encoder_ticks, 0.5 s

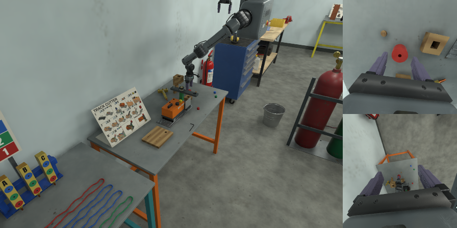R joints -14 141 48 129 -68 51 78, 340 -218 696, 0 0 -100, -100 0 0, 94. L joints 45 31 -84 66 -55 -25 115, 439 229 79, 0 -1 -100, -1 100 -1, 65. Torso joints 749. Base. Camera -467 1916 1079, 45 -68 -57, -84 -55 -1
1894,3654,2594,3511,1279,2627,2938,94,2560,2404,1089,2798,1423,1760,3353,65,749,0,0,2048

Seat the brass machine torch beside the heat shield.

1894,3654,2594,3511,1279,2627,2938,94,2556,2398,1087,2785,1434,1762,3345,65,749,0,0,2048
